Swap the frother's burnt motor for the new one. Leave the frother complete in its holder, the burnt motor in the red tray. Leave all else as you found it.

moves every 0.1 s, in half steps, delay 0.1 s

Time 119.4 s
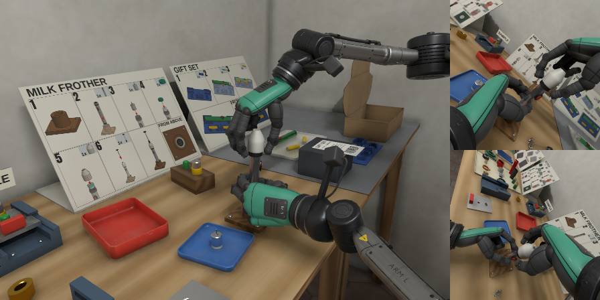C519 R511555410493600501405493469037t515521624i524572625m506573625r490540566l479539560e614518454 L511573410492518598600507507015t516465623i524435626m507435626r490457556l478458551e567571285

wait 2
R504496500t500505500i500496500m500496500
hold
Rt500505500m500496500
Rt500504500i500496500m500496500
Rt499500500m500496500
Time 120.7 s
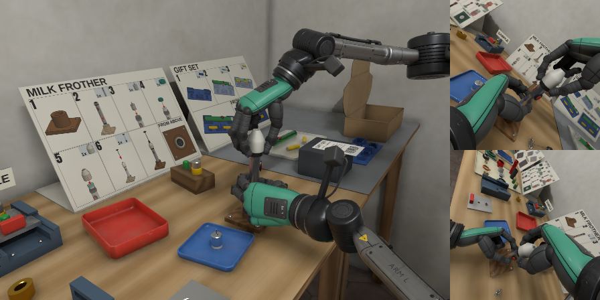C519 R512555410493600501405494469024t515528624i524566625m506567625r490540565l479539558e614518454 L511573410492517598600507507015t516465623i524435626m506435626r490457556l478458551e567571285

R500492500i498485495m499484493r500500497l501500498
R500492500t504534485i497484494m500483492l501500498
Rt504535484r500500497l500500498 Lt500467484
Rl500500498
Ri498484494r500501497l500500498
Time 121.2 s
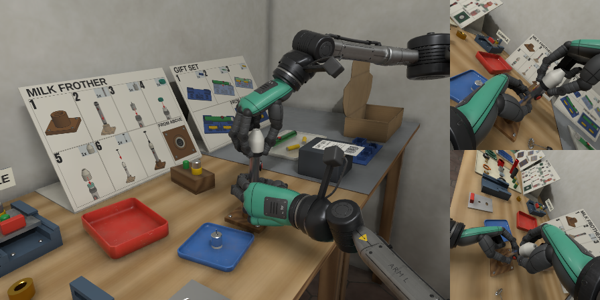C519 R512555410493600501405494469020t516530623i523564624m505565625r490540560l479539554e614518454 L511573410492517598600507507015t516465623i524434626m506435626r490457556l478458551e567571285

hold
Rr500501498l500501498
hold
hold
Rt503534485r499501499l500501499
hold
hold
Rm500483492r500502499
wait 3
R501488498
R501486498 L513506501
R500484500
L513508501
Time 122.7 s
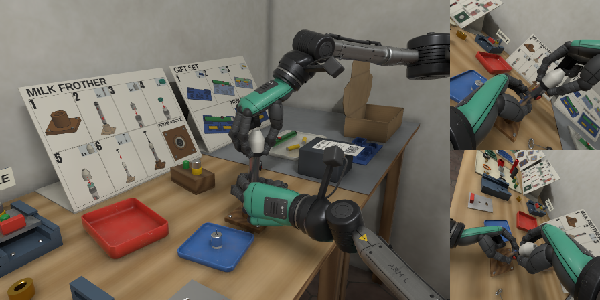C519 R512555410493600501405494469020t516530624i524564624m505565625r490543556l478541551e614518454 L511573410492517598600507507015t516465623i524435626m506435626r490457556l478458551e567571285

R503482499
R503480499
L513510501
R503478499t502534485l500501500
R503476499t504535484i497484495 Lt499468484i496525490
hold
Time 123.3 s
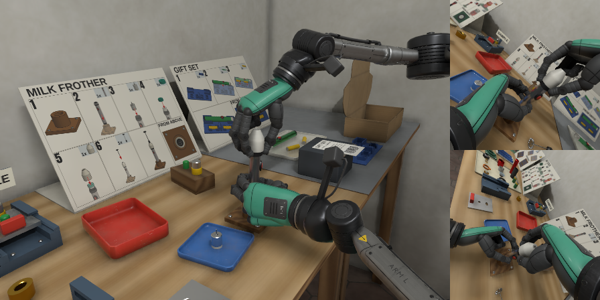C519 R512555411494600501405494469020t516530624i524565624m505566625r490543556l478542551e614518454 L511573410492517598600507507015t516465623i524435626m507435626r490457556l478458551e567571285

R501474498
R501478498 L512516500t505463480i497524491m499523489
R501478498 L512518500498502499500
R503478499
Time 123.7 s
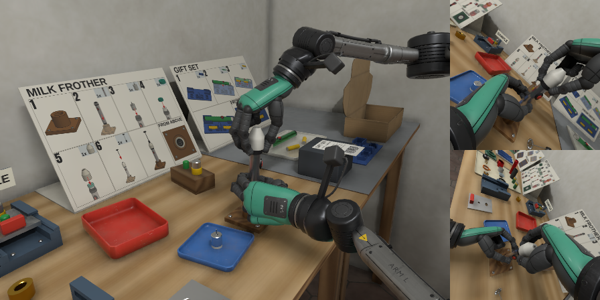C519 R512554411493600501405494469020t516530624i524564625m505565625r490543556l478542551e614518454 L511572410492517598600508506015t519465623i523434626m511434625r490457556l478458551e567571285

hold
hold
L511516501
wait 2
R503484499
R504484500 L512516502
hold
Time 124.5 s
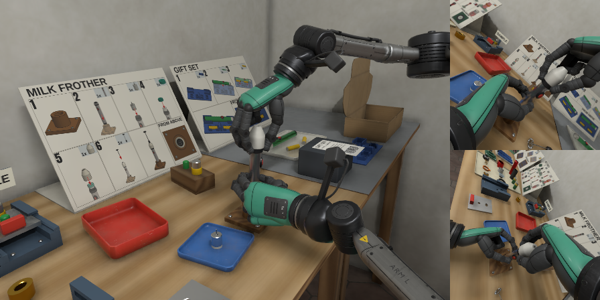C519 R512553411493600501405494469020t517530624i524565625m505565625r490543556l478542551e614518454 L512572410493516598599508506015t521464623i524434626m512434625r490457556l478458551e567571285

R504484500 L514516503
R504484500
hold
R504484500
hold
R504482500
hold
R504480500
R505478498
R505476498
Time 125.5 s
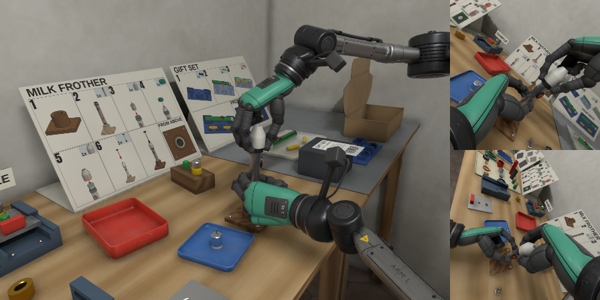C519 R513553411493600501405494469020t517530624i524565625m505566625r490543556l478542551e615518454 L512572410492516598599508506015t521464623i524433626m512433626r490457556l478458551e568571285

R505474498
hold
R504474497
hold
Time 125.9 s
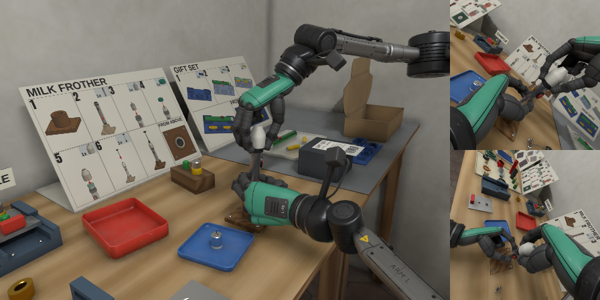C519 R513553411494600501405494469021t517530624i524566626m505567626r490543556l478542551e615517455 L512572410492516598599508506015t521464623i524434626m512433626r490457556l478458551e568571285

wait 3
Rt504538481i497480492m500480490
Rt504539480m500479489
hold
hold
R503474499
R503472499
R504470497
R504468497
hold
R505466498
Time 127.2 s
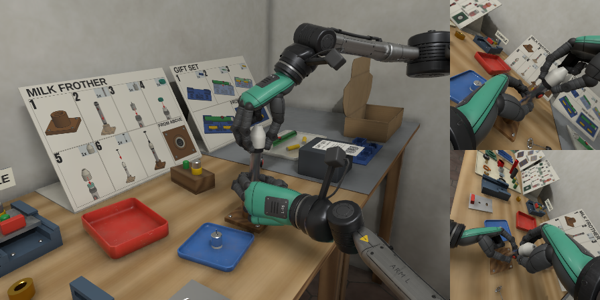C519 R513553411494600501405495469021t517530624i524566626m505567626r490543556l478542551e615517454 L512572410492516598599508506015t521464623i524434626m512433626r490457556l478458551e568571285

hold
hold
hold
hold
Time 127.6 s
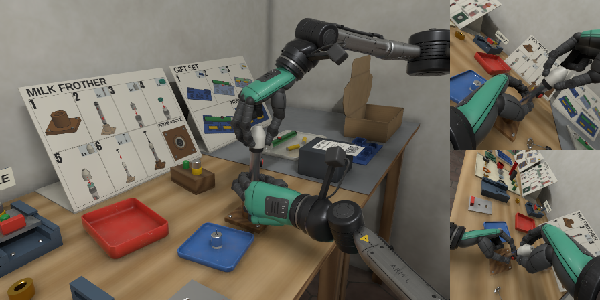C519 R513550411493600501405494469021t517530624i523565625m506569627r490543556l478542551e615517455 L512572410492516598599508506015t521464623i524433626m512433626r490457556l478458551e568571285

hold
R501490498 L509516500
R499496497 L504514500
R497498498 L503512502
R496500500 L501510503
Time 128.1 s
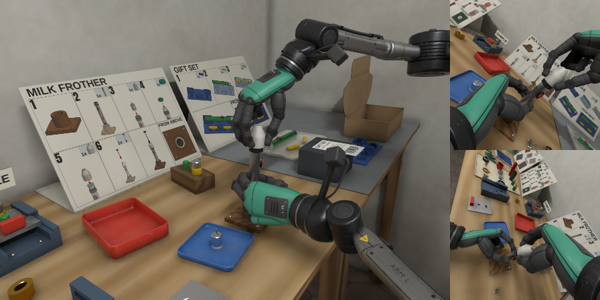C519 R513550410493600501405493469021t517530624i523565625m506568626r490543556l478542551e615517454 L512572410493517598599508506015t521464623i524433626m512433626r490457556l478458551e567571285

R496498500499500497500 L499508502497500496500
R494498499 L497506501498500495500
R494496499498500495500 L497504501
R493498501 L497504501500500496500
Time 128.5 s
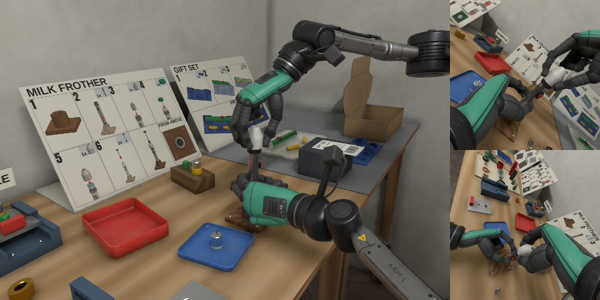C519 R512551410494600501405494469021t517530624i523565625m506568626r490543556l478542551e613517454 L511572410493517598600507506015t520464623i523434626m511434626r490457556l478458551e566571285

R493496501498500495500 L496502500501500494500
R493496501 L496500500499500493500
R493496501500500496500 L494500499
R494498503500500496500 L495502497500500496500
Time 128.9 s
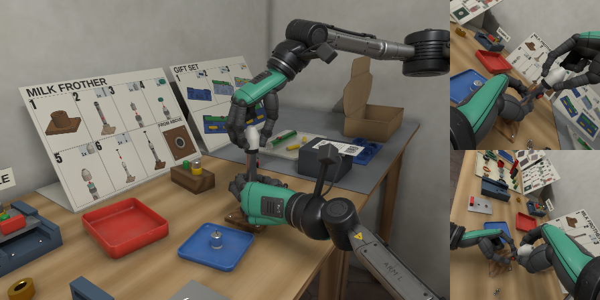C519 R510551410497600500405497469021t517530624i523565625m506568626r490543556l478542551e610516453 L510572410494517598600503506015t520465623i523434626m511435625r490457556l478458551e564570285

L497502498i498523491m494522490
hold
hold
hold
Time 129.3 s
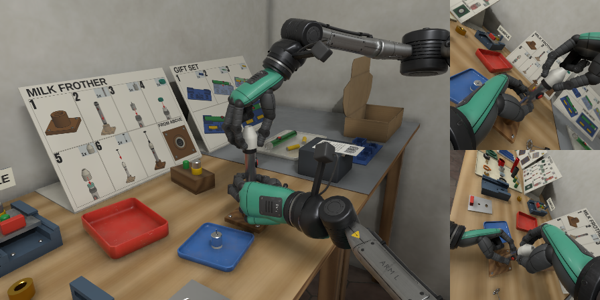C519 R509551411500600500405500469021t517530624i523565625m506569626r490543556l478542551e609516452 L510572410494517598600501505015t520465623i525435626m505435626r490457556l478458551e563570284

hold
Lt500480492i497512497m501511496
Lt500499500i499500500m501500500
Lt500501500i500499500m500499500
Lt500501500i501498500m499498500
Lt500501500i501498500m499498500
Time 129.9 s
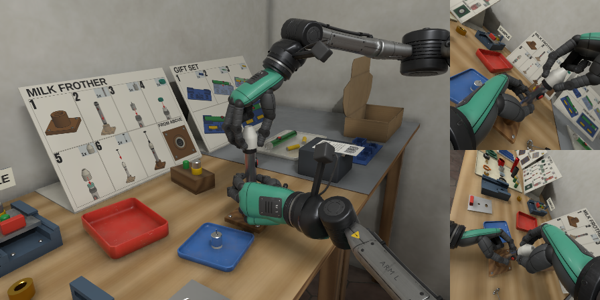C519 R509551411499600500405499469021t517530624i523565625m506568626r490543556l478542551e609516452 L510572410494517598600501506020t520468624i525433626m504434626r490457556l478458551e563570284

Lt499501500i500497500m500497500
Lt499503500i500497500m500497500
Lt499503499m500499500
Rt503536482i498482493m500479490 Lt500502499
Rt501529487i498486495m500483492 Lt498502500i499501500m501501500r500501502l500501501
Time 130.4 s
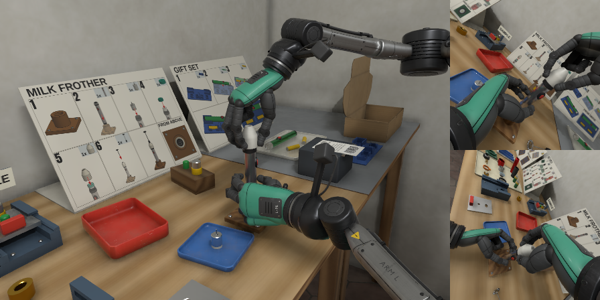C519 R509551411499600500405499469021t517530624i523565625m506568626r490543556l478542551e609516452 L510572410494517598600501506026t520471624i525430626m503431626r490457556l478458551e563570284

Rt501528489i498487496m500484493 Lt497502500i499502499m502501499r500502506l501502505
Lt496502501m502501499r500501505l500501504
Lm502500500r500501503l501501506
Lm501500500r500502503
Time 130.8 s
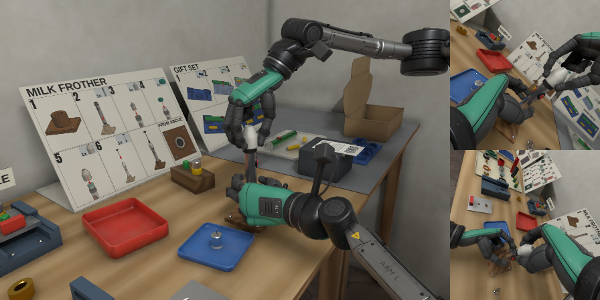C519 R509551411499600500405499469022t517530624i524565625m506569626r490543556l478542551e609516452 L510572410494517598600501506026t517474624i524432626m505432625r490459560l478460554e563570284

Lr500502504l501501504
Lr500501503l500500502
R501500498500508500500 L501498498r500500502
R501502498498518499500 L501498498501500498500r500499501l500500501
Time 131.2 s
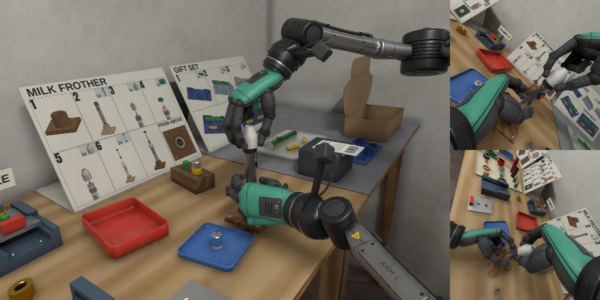C519 R509551411499600500405499469022t517530624i524565625m506569626r490543556l478542551e609516452 L510572410494517598600501506027t516474624i524432625m506432625r490461564l479461559e563570284

R503502499498524499500 L501498498r500499501
R502500501500526500500 L503498499r500499501
R503500499502526501500
R503500499500524500500e499492502
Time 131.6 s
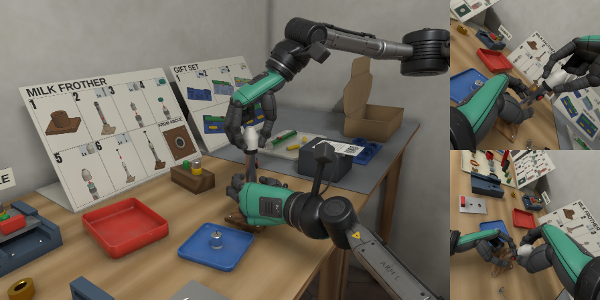C519 R510551411500600499401500483022t517530624i524565625m506569626r490543556l478542551e609516452 L510572410494517598600500506027t516474624i524432625m506432625r490460566l479461560e564570284

R504500497500524500500t502529488
R503500499500524500500
R503502499500524500500
R502502501501522498500
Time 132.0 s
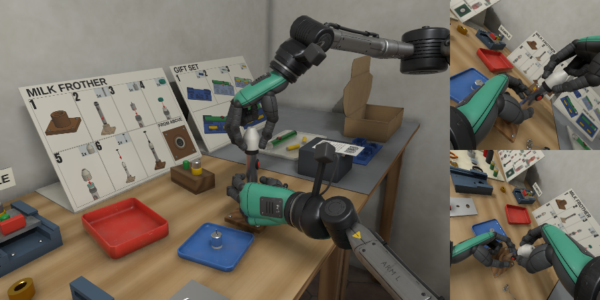C519 R510552410500600499400500500022t517530624i524565625m506569626r490543556l478542551e609515452 L510572410494517598600500506027t516474624i524432625m506432625r490460566l479461560e564570284

R501500498501514498500
R501498498500506500500t503533486i498485495m499482492
Rt504537483i497483494m499480491
Rt504540479i497481492m499478489
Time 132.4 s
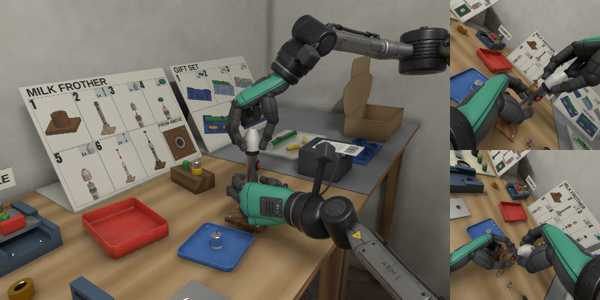C519 R510552410500600499401500511022t517530624i524565625m506568626r490543556l478542551e608515451 L510572410494517598600500506027t516474624i524432625m506432625r490460566l479461560e564570284

Rm500478490
Rt503539480i497480492
hold
R500500500
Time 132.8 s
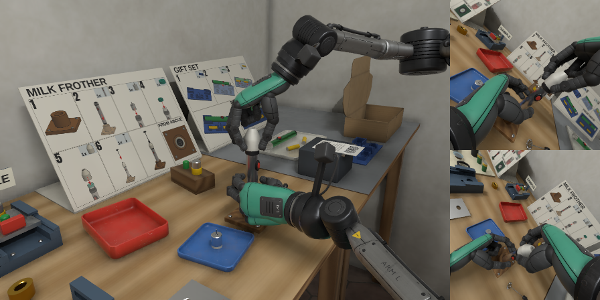C519 R510552410500600499401500511021t519531624i524565625m506568626r490543556l478542551e608515451 L510572410494517598600500506027t516474624i524432625m506432625r490460566l479461560e564570284

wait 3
Lt499498500i500503500m500502500
Lt499495500i500505500m500505500
hold
Lt500496500i500505500m500505500
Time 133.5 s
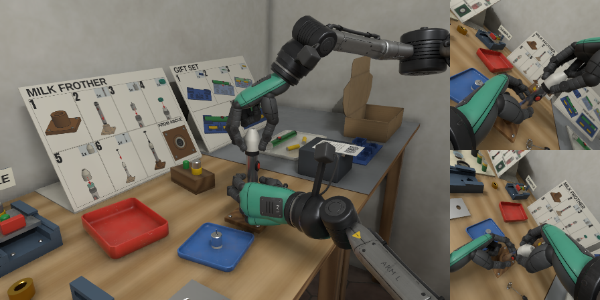C519 R510552411500600499401500511021t519530624i524565625m506568626r490543556l478542551e608516451 L510572410494517598600500506023t515473624i524434625m506434625r490460566l479461560e564570284

Lt501500500i499501500m500501500
Lt502486496i498507498m500507497r500500499l500500499
R500498500 Lt503472489i497514495m500513494r500500497l501500497
Rt502539480 Lt504463482i497519492m499518491
Lr500500497
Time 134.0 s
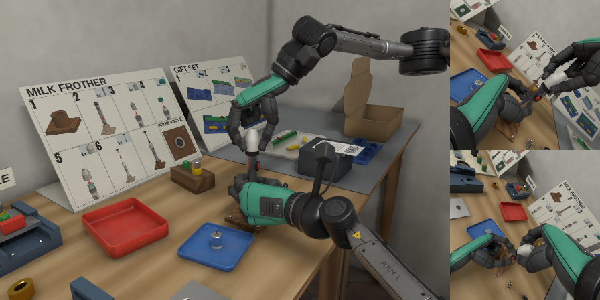C519 R510552411500600499401500511021t519530624i524565625m506568626r490543556l478542551e608516451 L510572410494517598600500506016t515468624i523437625m506437625r490460564l479461558e564570284

Li498520492m499519491r500500497l501500497
hold
Lr500500497
Lr500500497l500500498
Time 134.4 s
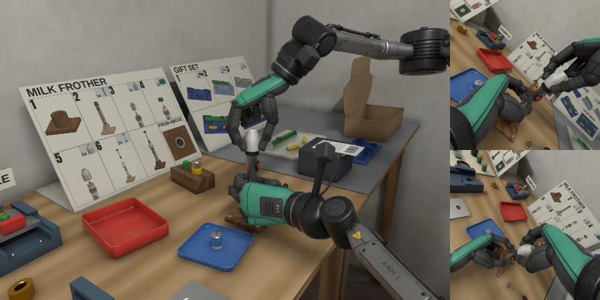C519 R510552411500600499401500511021t519530624i524565625m506568626r490543556l478542551e608516451 L510572410494517598600500506015t515468624i525437625m507437625r490460561l479461555e564570284

hold
hold
Rt501539480i497481493m499479491 Lr499499498l500499498
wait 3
L501498498500500500500r500498499l500499499
hold
hold
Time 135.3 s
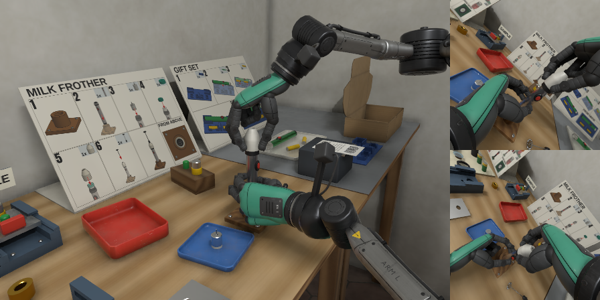C519 R510552411500600499401500511021t518531624i523565625m505568626r490543556l478542551e608516451 L510572410494517598600500506015t515468624i525437625m507437625r490459557l479459552e563570284

Rt500531487i498485495m500484494
Rt500511497i499495499m500494498
R500500500t500499500i500501500m500501500
Rt500499500i500501500m500501500
Rt500499500i500502500m500502500
Rt500499500i500502500m500502500
Rt499494500i500506500m500505500r500499501l500499501
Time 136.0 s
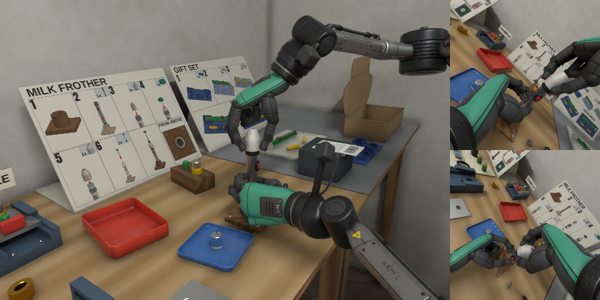C519 R510552411500600499401500511026t519527624i523567625m505570626r490543556l478542551e608516451 L510572410494517598600500506015t515468624i525437625m507437625r490458556l478459551e563570284

Rt497489499i500509500m501507499r500499502l500500503
Rt496489499i500507500m501504499r500498506l500499504
Rt497495500i500503500r500499504l501498506
Rt499500500r500499507l501498503
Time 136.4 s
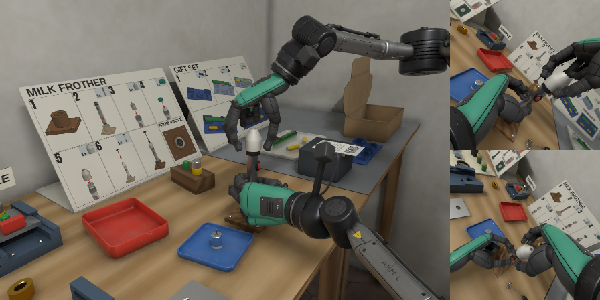C519 R510552411500600499401500511042t516518624i523575625m506576625r490542558l478542553e608516451 L510572409494517598600500506016t515468624i525437625m507437625r490458556l478459551e563570284

Rt500502501r500499505l501499502
Rr500499503l500500502
Rr500500502
Rr500500501
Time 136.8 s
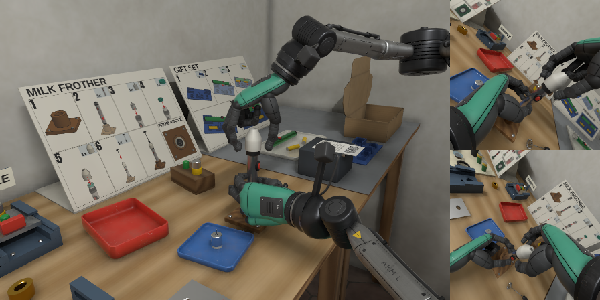C519 R510552411500600499401500511042t515518624i523575625m506576625r490540565l478540558e608516451 L510572409494517598600500506016t515468624i525437625m507437625r490458556l478459551e563570284

Rl501500501
R500496500500506500500
R497494501501516498500
R496492503501518498500l500499501
hold
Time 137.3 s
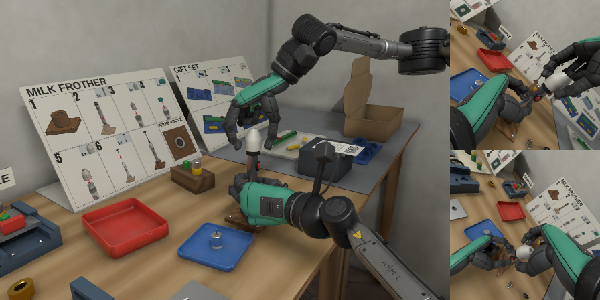C519 R510552411501600499402501518042t515518625i523575625m506576625r490540566l479540559e607515451 L510572409494517598600500506016t515468624i525437625m507437625r490458556l478459551e563570284

hold
hold
R500500500502532501500
R500500500502564501500
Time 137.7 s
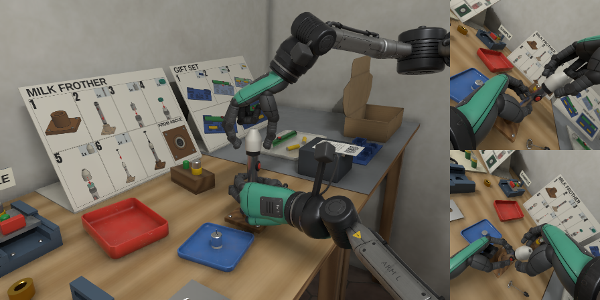C519 R510551411501600499402501521042t515518625i523575625m506576625r490540566l478539560e606515450 L510572409494517598600500506016t515468624i525437625m507437625r490458556l478459551e563570284

R499498497500580500500e454496467
R498498499500582500500
R500498500502582501500 Lt505465484
R501500498503582499500e446494449
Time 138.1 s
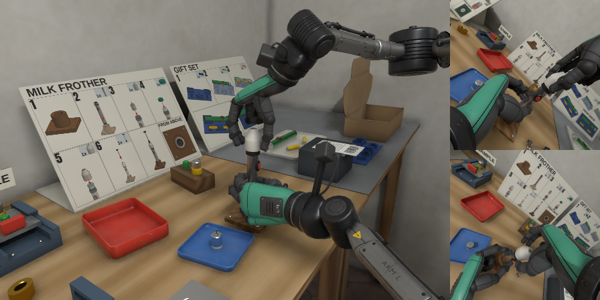C519 R509551411500600499428501569042t515518625i523575625m506576625r490540566l478539560e598515445 L510572409494517598600500506016t515468624i525437625m507437625r490458556l478459551e564570284

R502500497501582498500e445470451
R501498498501576498500e449450455
R500498500503550499500
R500496500e487480486
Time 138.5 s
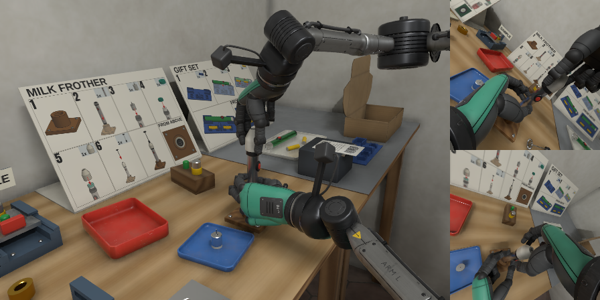C519 R509552411500600500473500596042t515518625i523575625m506576625r490540566l478539560e588510435 L510572409494517598600500506016t515468624i525438625m507438625r490458556l478459551e564570284

R503500499500504500500
R502498501
hold
Rt500505500i500496500m500495500
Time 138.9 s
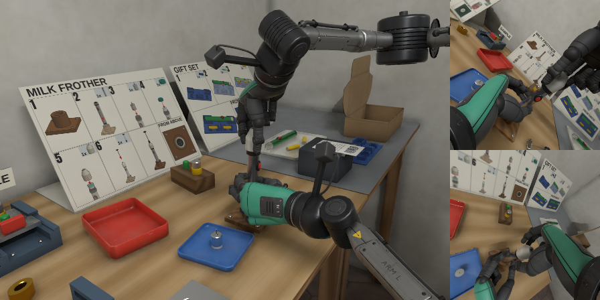C519 R510551411500600500477500597042t515518625i523575625m506576625r490540566l478539560e586508434 L510572409494517598600500506016t515468624i525438625m507438625r490458556l478459551e564570284

hold
Rt500505500i500496500m500495500
Rt500505500i500496500m500495500
Rt500505500i500496500m500495500
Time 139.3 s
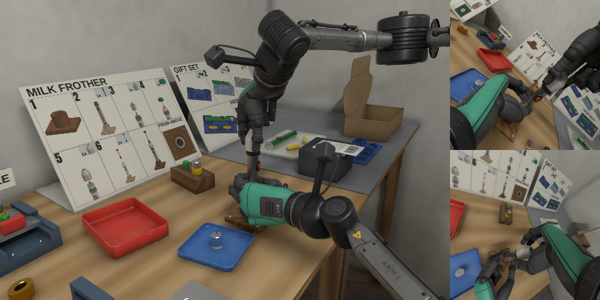C519 R509551411500600500477500597033t515523625i523571625m506571625r490540566l478539560e586508434 L510572409494517598600500506016t515468624i525438625m507438625r490458556l478459551e564570284

Rt500505500i500496500m500495500
Rt499500500i500496500m501500500
Ri500496500
Ri500496500
Rt500504499i500501500m500498499
Rt501510498i500499500m499496499r500500499l501501499
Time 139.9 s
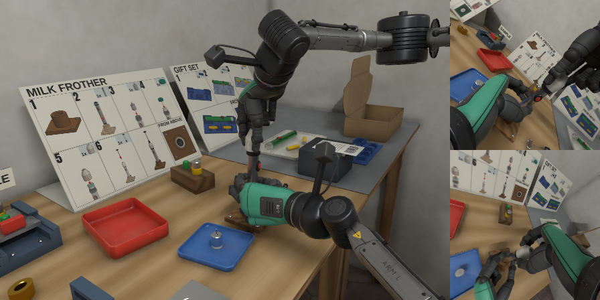C519 R509551411500600500477500597027t515524625i524565625m507569626r490540566l478539560e586508434 L510572409494517598600500506016t515469624i525438625m507438625r490458556l478459551e564570284

Rt501512497i500498499m499495498r500500497l501500497
Rt501512497i499495498m500494498
Rt501513497i499494498m500492498r500500497l501500497
Rt501513497r500500497l501500497
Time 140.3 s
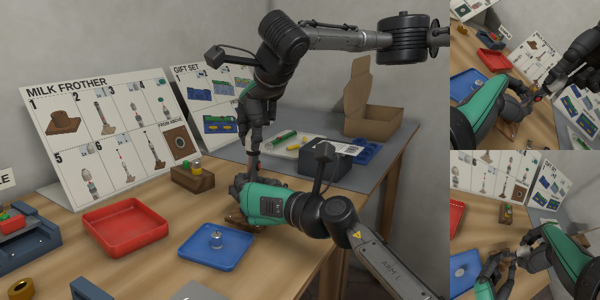C519 R509551411500600500477500597024t516527624i524565625m506568625r490540563l479539557e586508434 L510572409494517598600500506016t515469624i525438625m507438625r490458556l478459551e564570284

Rt501514497i499494499
Rt501514496m500492497r500500497l500500498
Rt501515496r500500497l500500498 Lt506464483i496518493
Ri499493498m500491497l500500498
Rr500501497l500501498
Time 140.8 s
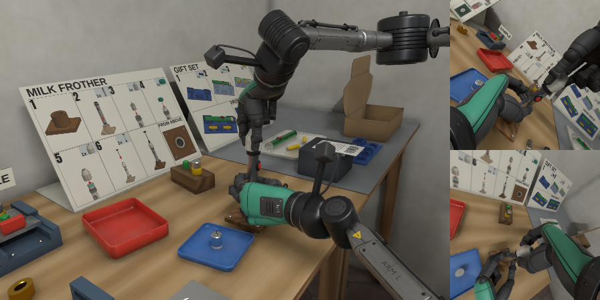C519 R509551411500600500477500597024t516528624i523565625m507568625r490540560l479539554e586508434 L510572409494517598600500506016t515469624i525438625m507438625r490458556l478459551e564570284

Rt500516496
Rt500516495l500501499
Rr499501499l500501499
Rt501517495i499493498
Rm499490496r499502499l500501499
Rt501518495i499492498
hold
R500498500500498500500
R500498500500484500500t501519494m500490496e508486514
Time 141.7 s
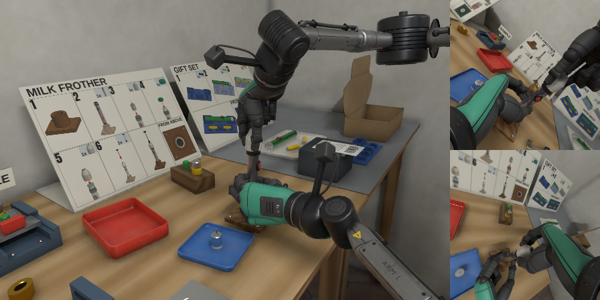C519 R509551411500600500477500597023t515528624i524564625m506568625r490543556l478541551e586508434 L510572409494517598600500506016t515469624i524438625m507438625r490458556l478459551e564570284

R502498501500470500500i499492497e518474526
R503498499500462500500
R503498499500460500500
R503498499500460500500
